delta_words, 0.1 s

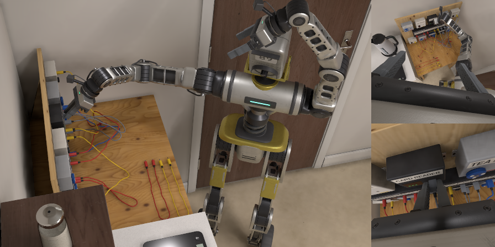R -387 1363 1370, -65 73 -18, -26 0 96, 16. L 196 911 1232, -73 67 14, 29 12 95, 110. Base. Camera 1646, 3 71 70, 100 -5 0

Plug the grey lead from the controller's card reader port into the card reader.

R right 0 open 15 L right 0 B500500500
